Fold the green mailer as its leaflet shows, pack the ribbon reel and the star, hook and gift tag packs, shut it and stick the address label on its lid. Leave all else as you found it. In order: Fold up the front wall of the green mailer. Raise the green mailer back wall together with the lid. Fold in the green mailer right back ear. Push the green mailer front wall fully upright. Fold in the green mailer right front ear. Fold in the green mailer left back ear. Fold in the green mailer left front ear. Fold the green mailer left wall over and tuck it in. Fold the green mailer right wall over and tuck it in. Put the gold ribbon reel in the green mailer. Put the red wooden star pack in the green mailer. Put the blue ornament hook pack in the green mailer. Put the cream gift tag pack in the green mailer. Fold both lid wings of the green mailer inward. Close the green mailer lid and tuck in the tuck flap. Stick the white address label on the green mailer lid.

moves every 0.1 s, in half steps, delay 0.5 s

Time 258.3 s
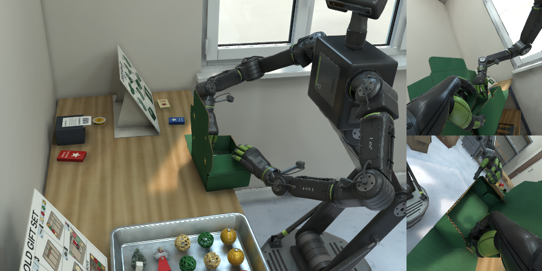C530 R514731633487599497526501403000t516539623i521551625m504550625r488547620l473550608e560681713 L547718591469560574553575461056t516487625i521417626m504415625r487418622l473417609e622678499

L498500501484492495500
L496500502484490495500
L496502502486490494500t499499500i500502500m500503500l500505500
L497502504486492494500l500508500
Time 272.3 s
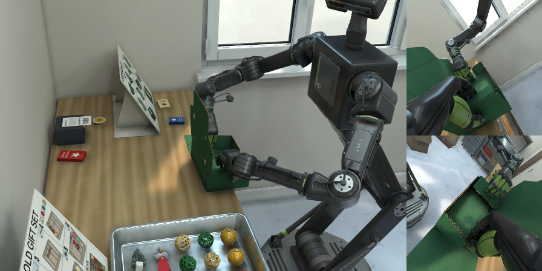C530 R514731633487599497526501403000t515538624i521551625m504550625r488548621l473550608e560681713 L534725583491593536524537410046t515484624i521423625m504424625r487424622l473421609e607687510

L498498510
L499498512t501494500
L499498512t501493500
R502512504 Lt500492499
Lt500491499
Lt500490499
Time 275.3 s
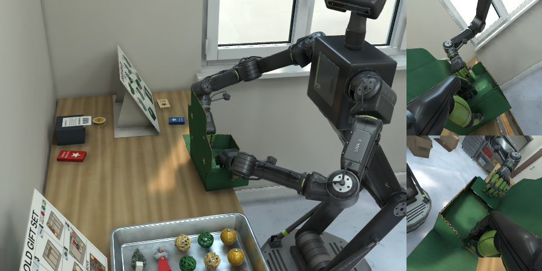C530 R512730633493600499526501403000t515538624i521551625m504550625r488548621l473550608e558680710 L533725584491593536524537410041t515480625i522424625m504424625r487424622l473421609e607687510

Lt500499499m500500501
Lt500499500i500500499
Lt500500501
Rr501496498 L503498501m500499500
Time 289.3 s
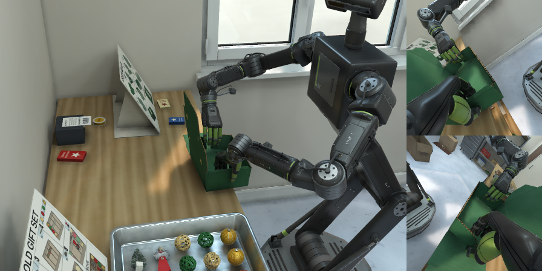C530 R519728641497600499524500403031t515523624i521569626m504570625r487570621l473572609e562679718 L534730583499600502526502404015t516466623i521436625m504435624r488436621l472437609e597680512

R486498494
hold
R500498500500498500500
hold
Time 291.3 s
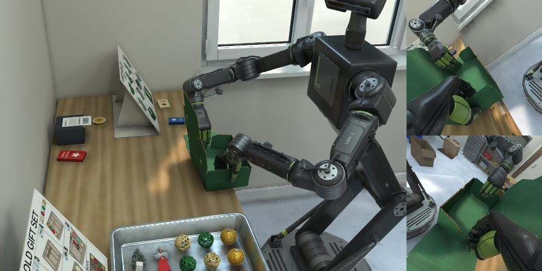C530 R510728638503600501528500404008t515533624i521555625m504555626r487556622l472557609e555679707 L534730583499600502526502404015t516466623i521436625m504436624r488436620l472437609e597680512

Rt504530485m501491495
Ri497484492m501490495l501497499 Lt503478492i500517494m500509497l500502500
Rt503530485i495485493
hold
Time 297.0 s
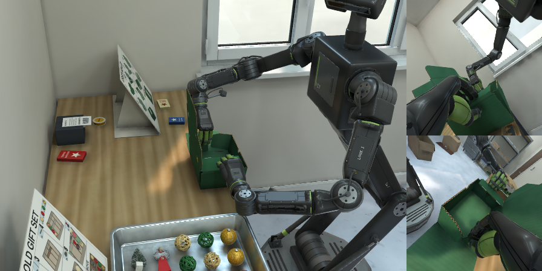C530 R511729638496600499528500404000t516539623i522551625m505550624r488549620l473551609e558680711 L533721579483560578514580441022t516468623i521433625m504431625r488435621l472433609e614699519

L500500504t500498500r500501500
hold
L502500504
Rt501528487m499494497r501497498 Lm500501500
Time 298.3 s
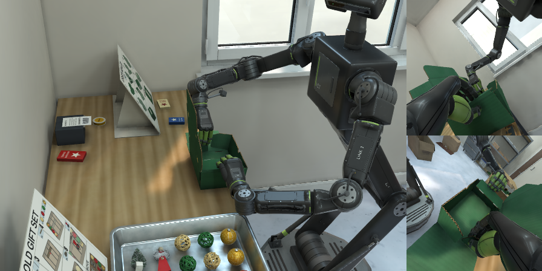C530 R511729638496600499528500404000t516539623i522551625m503550625r489549620l473551609e558680711 L533722580482560578514580441018t516466624i521433625m504432625r488435622l472435609e613699519

hold
hold
hold
L502500504
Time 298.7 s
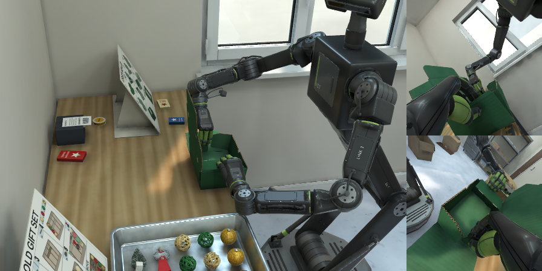C530 R511729638496600499528500404000t516539623i522551625m503550625r489549620l473551609e558680711 L533722580482560578514580441017t516466623i521434625m505433625r487436622l472436609e613699519

L501502506
Rt500528487i498481490m501493496r500498499
L500504504
L500506504
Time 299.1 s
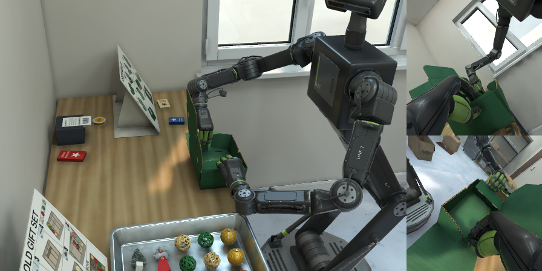C530 R511729638496600499528500404000t516539623i522551625m503550625r489549620l473551609e558680711 L533722580482560578514580441017t516465624i521434625m505433625r487436622l472436609e613699519

L503506505
L502506504
L502508504
L502510504
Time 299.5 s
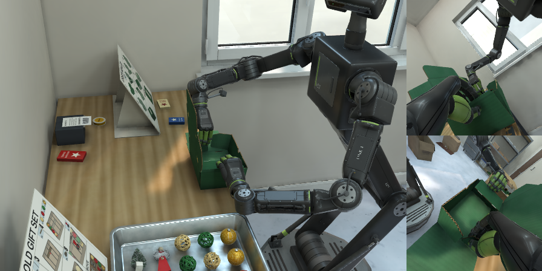C530 R511729638496600499528500404000t515539623i521551625m503550625r488549620l473551609e558680711 L532722581482560578514580441016t516465624i521434625m505433625r487436622l472436609e613699519

hold
L501510502
Lt499501500
L502512504
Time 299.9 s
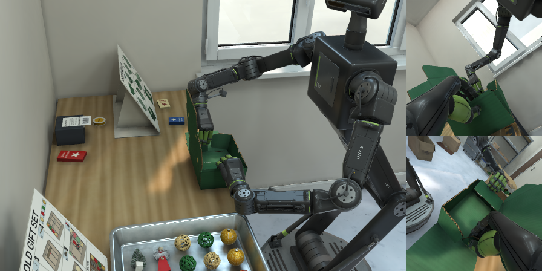C530 R511729638496600499528500404000t515539624i520551625m503550625r488549620l473551609e558680711 L532723581482560578514580441016t516464623i521434625m504433626r487435622l472436609e613699519

hold
L502514504
hold
L501514502
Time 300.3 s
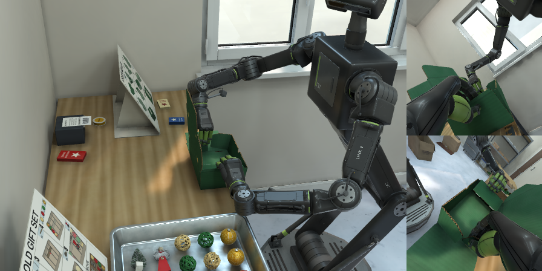C530 R511729638496600499528500404000t515539624i520551625m503550625r488549620l473551609e558680711 L532723581482560578513580441015t516463623i521433625m504432626r487434622l472436609e613699519

hold
hold
R503500501499500503500
hold
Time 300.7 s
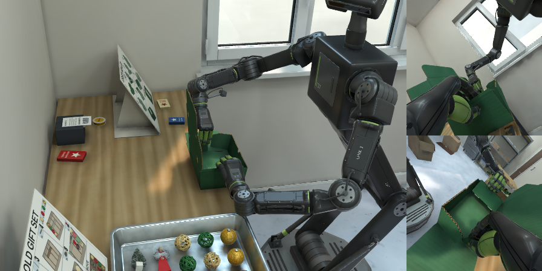C530 R511729638496600499528500404000t515539624i520551625m503550625r488549620l473551609e558680711 L532723581482560578513580442016t516463623i521433625m504432626r487433622l472436609e612700520

R503500501499500503500t500527487
R500500500499500503500 L500512504t500500501i499506499m500503499r501506498
R500500500
L500514504
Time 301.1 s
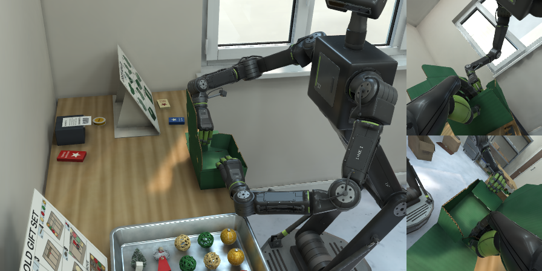C530 R511729638495600499528500404000t515539624i520551625m503550625r488549620l473551609e558680710 L532724581482560578513580442016t516463623i521433625m504432626r487432622l472436609e612700520

L501514506
hold
Lt500502501i500505499r500505498
L500514509
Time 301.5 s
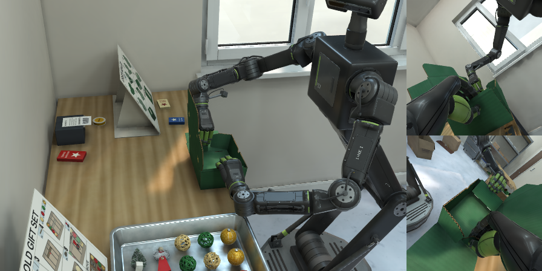C530 R511729638493600499528500404000t515539623i520551625m503550625r488549620l473551609e558680711 L532724581482560578513580442016t516463623i521433625m504432626r488432622l472436609e612700520

hold
Lt500501500r500504499
hold
hold
hold
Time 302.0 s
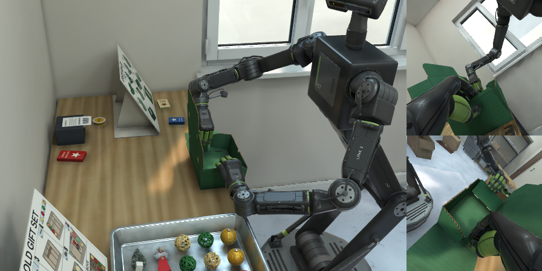C530 R511729638493600499528500404000t515539623i520551625m503550624r488549620l473551609e558680711 L532724581482560578513580441016t516463623i521432625m504432626r488432622l472436609e612700520

L503512505
R502500504
hold
hold
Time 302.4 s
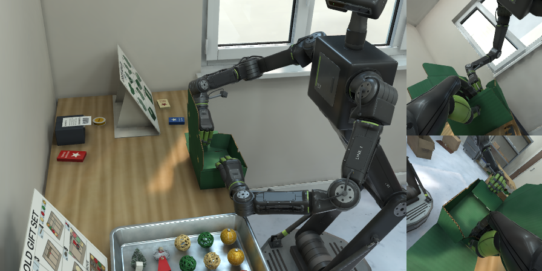C530 R511729638493600499528500404000t515539623i520551625m503550624r488549619l473551609e558680711 L532724582482560578513580441017t516464623i521432625m504432626r488431622l472436609e612700520

hold
R501498506500502500500t500514495i500490496m501497499r500499499
R502496513501504497500t500499500i500499500m500499500r500499500
R511494517500506496500t500498500i500502500m500502500r500502500l500502500
R520494517502506495500t500497500i500505500m499504500r500504500l500505500e509492522 Lt501499500i499507498m500504498
R527494513502506495500t500491500i500514501m500511501r500511500l499513500
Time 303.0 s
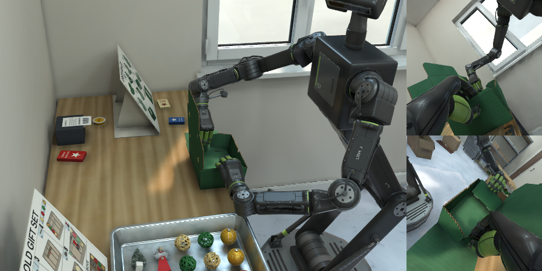C530 R511729638493600498528500404000t514539623i520551625m503550624r488549620l473551609e558680711 L532724582482560578513580442017t515464623i521432625m504432626r487431622l472436609e612700520

R530496507t501477500i500523501m500520500r500525501l500519501 Lt501497500
R531498504498502501500t501480500i501522500m501523500r500520501l499522501 L502512504
R530498507499502503500t501488500i501514500m501515500r500513501
R529496508499502503500t500497500m501508500r500507500l500510500 Lt502496499i500508498m500505498r501506498
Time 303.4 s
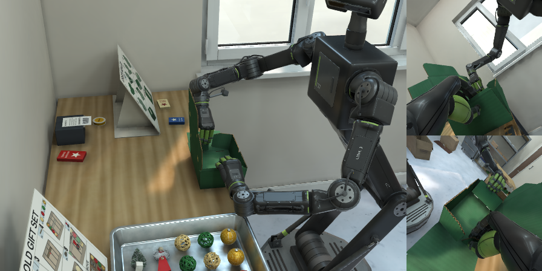C530 R512729641496600499525500403002t514535624i520552625m503552625r488551620l473552608e559680713 L532724582482560578513580442017t515464623i521432625m504431626r487431622l472436609e612700520

R529498508499502503500
R523498506m500502500 Lt502494498i500510498m500506498
R518498504m500501500
R511498504 Lt502492498i499511497m500506498
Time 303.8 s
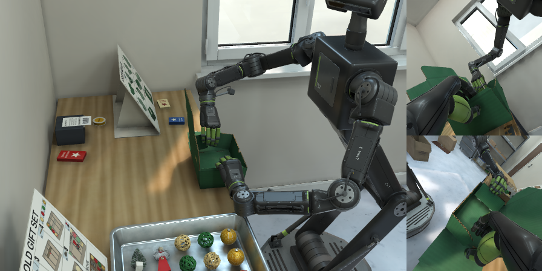C530 R519728642497600499522500403044t515516624i520575625m503574625r488574621l472574610e562679718 L532724582482560578513580441017t515463623i520432625m504431625r487431622l472436609e612700520

hold
Lt502490497i499512497m500507498r500506498
hold
R500496500500502500500t500495500i500506500m500506500r500506500l500506500 Lt503488496i500513496m500508497
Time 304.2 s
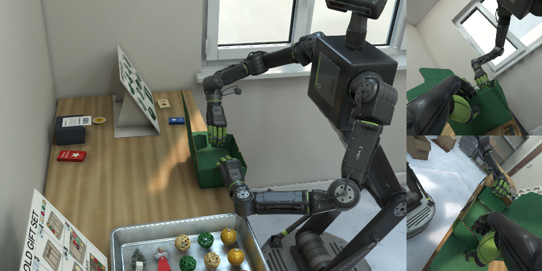C530 R524728643495600499521500402049t515515624i521578626m504578625r488579621l472581610e566679723 L532724582482560578513580441016t515463623i521433625m504432625r488431621l472436609e612700520

R499480503501506497500t500483500i500518500m500518500r500517500l500515497
R497462508502512490500t500473498i500521500m500528499r500527500l500519494 Lt503486495i500514495
R496456515501520484500t500469493i500534490m500533492r500535492l500525487
R496460520501526479500t500470488i500531484m500532485r500535483l497530476 Lt503484494i500515495m500509497r501507498
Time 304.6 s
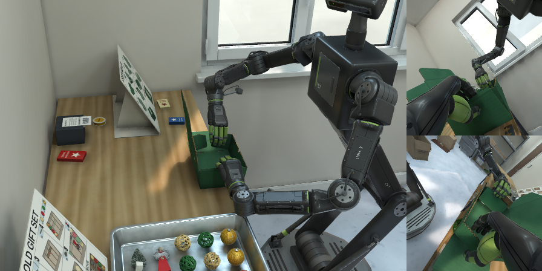C530 R525728644495600499521500402049t515515624i521578626m504579625r488579621l472581610e567678724 L532724582482560578513580441016t515463623i520433625m504432625r488431621l472436609e612700520

R494470523499530480500t500474484
R494482523497530481500t499485489i500515489m500512491 Lt503482493i499517495
R492492524496530479500t500493492m500506495r500504496
R490492525495532480500t500498497 Lt504480492i499518494m500510496
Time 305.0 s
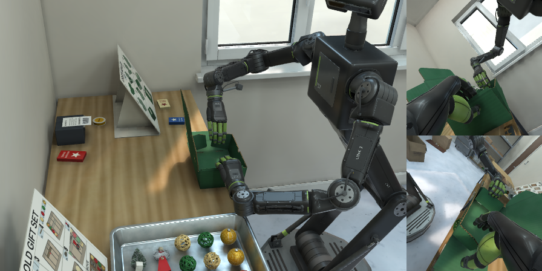C530 R525723645500600500515500401090t515495624i521598626m504601625r488601622l472598606e566677724 L532724582482560578513580441016t515463623i521433625m504432625r488431621l472436609e612700520

R491494522495532480500
R493496521497530481500 Lt504478491i500519494
R493496517497530481500
R492496515495530482500e510488515 Lt504477489i499520493m501511496
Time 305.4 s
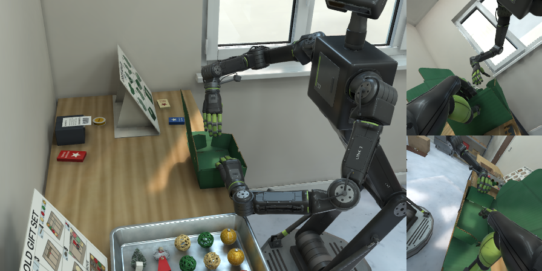C530 R524718649513599498496498400096t515466609i521625610m504627611r488629606l470622587e568674728 L532724582482560578513580441015t516463623i521433625m504432625r488431621l472436609e612700520

R495498512495530480500 Lt504476489r500508498
R496500509493530481500 Lt505475488i499521492
R496502506489530483500
R496504504486530485500 Lt505474488i500522492m500512496
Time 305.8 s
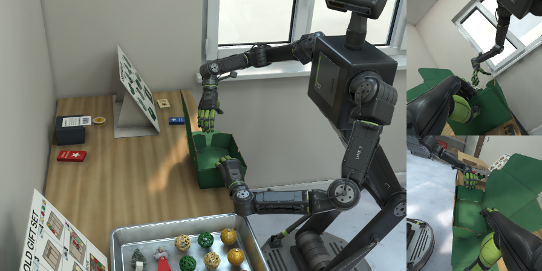C530 R522716654527596489469498405096t515464607i521630607m504630608r488631604l470623586e571673731 L532724582482560578513580441015t515463623i521433625m504432625r488431621l472436609e612700520

R496506504484530486500 Lt505473487i500523492
R497508504484530486500 Lt505472486i500523491m500513495r501509498
R498512501484530486500 Lt505471485i500524491
R497514499484528486500 Lt506470485
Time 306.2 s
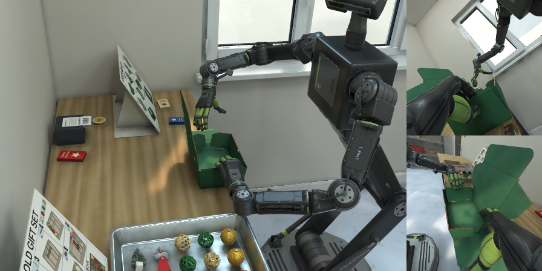C530 R521716656537590477448499415096t515464607i521630607m504630608r488631604l470623586e573671734 L532724582482561578513580441014t515462623i520433625m505432625r488431621l472436609e612700520

R496516500484528486500 Lt506469484i500525490r500509497
R494516501484530486500
R496516500486530485500
R497518499484528486500
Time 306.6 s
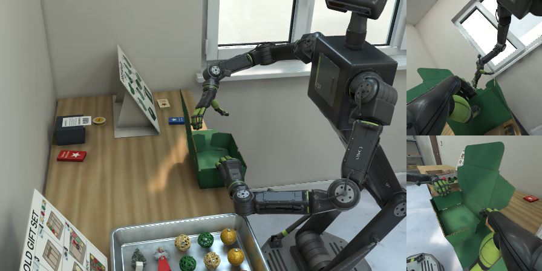C530 R520718656539582458430497429096t515464607i521630607m504630608r488631604l470623586e578672737 L532724582482561578513580441014t515462623i520434625m504433625r488432621l472436609e612700520

R496518496483530488500
R494520492482530491500
R495520485481530494500
R495522480481530494500
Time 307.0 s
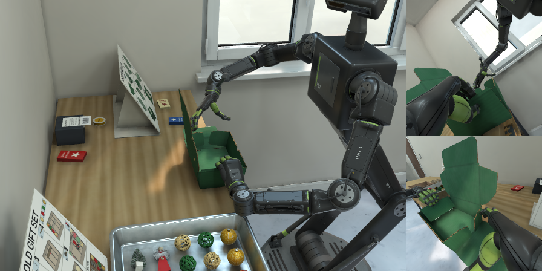C530 R518721656536571440416498446096t515464607i521630607m504630608r488631604l470623586e582674738 L532724582482561578513580441013t515462623i518434625m504433624r487433621l472436609e612700520

R495518482484524495500
R497512486489516496500
R498506492496510500500
R500500496
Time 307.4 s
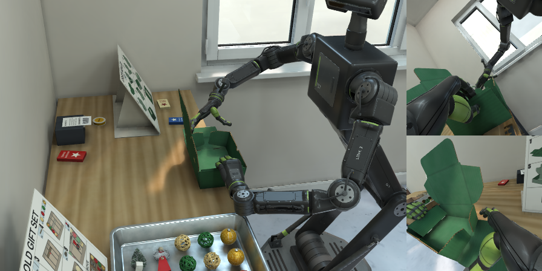C530 R517725654527560424406500467096t515464606i521630607m504630608r488631604l470623586e587677739 L532724582482560578513580441013t515462623i518434625m504433624r487433621l472436609e612700520

R501498497500500500500
hold
Rt503501503i504497504m501496506r497496506l492502497
Rt505502505i505506497r496497504
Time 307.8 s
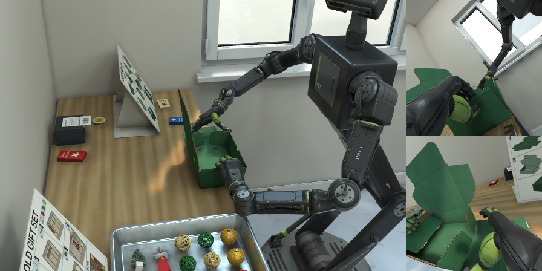C530 R515728650516551415402500482096t515464606i521630607m504630608r488631604l470623586e590682737 L532724582482560578513580441013t515462623i518434625m504433624r487433621l472436609e612700520

Rt505503505i504507495m501496506r497499503l493502497
Rt501503504i502509492m500501502r498504499
Rt498503503i501506495m500503501
Rm500504500r500504498
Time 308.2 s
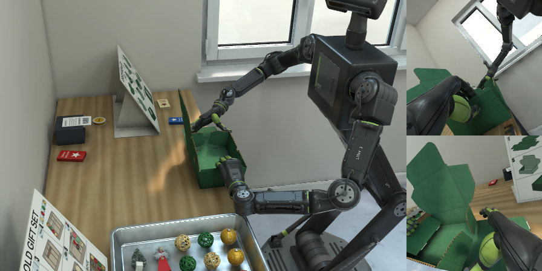C530 R515728650515550415401500483096t515464607i521630608m504630608r488631604l470623586e590682737 L532724582482560578513580441013t515462623i518434625m504433624r487433621l472436609e612700520

Ri501503498m500504499r500505497
Rm500505499
Ri500501499m500505499r500504498
Rm500504499r500504498 Lt505470484
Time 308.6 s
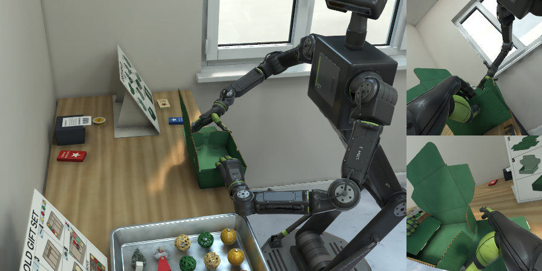C530 R515728650515550415402500483096t519467613i526637602m505628615r484631607l462623586e590682737 L532724582482560578513580441013t515462623i518434625m504433624r487433621l472436609e612700520

Rm500505498r500504497
Rm500505498r499504496
Rm500505498
Rm500505498
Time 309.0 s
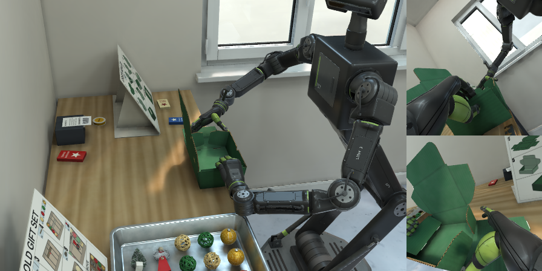C530 R515728650515550415402500483096t517470615i527641600m504634614r483637604l462623586e590682737 L532724582482560578513580441013t515462623i518434625m504433624r487433621l472436609e612700520

Rm500505497
Rm500505497
Rm500505496
Rm500505496 Li502526489
hold
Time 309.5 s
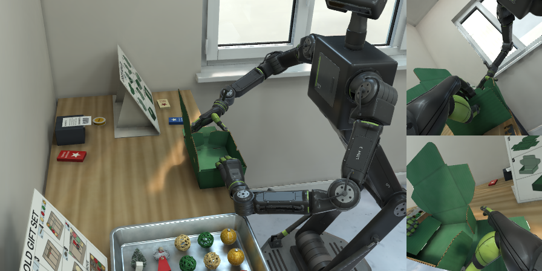C530 R515728650515550415402500483096t517470615i526641599m504642611r483642600l462623586e590682737 L532724582482560578513580441013t515462623i518434625m504433624r487433621l472436609e612700520

hold
Lt504471485i499525490
R499498498t498504502i495482514m500474512r505483512l509496505 Lt502477489i499520492m500510496r500506499
R496498496497498499500t499496495i495489507m500483503r505489505l507502498 Lt501485494i500516495m500508498r500505499
R493498495495498498500t500493492 Lt501489496i501514496m500507498
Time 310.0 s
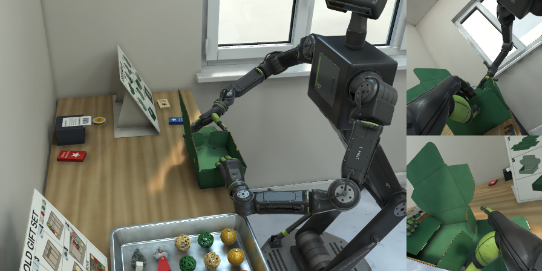C530 R515728650515550415402500483096t517470615i526641599m504650606r483642600l462623585e590682737 L532724582482560578513580441013t515462623i520434625m504433624r487433621l472436609e612700520

R493498495493498499500t497493492r501500496 Lt501493497i500512496m500506498
R495500494493496499500t497497495i500501499m500499498 Lt500495498i499510497m500505498r500504499
R495500494495496498500t499499498 Lt500495499
R495498494495498498500 Lt500496499i500509498m500504499
R493498495495498498500
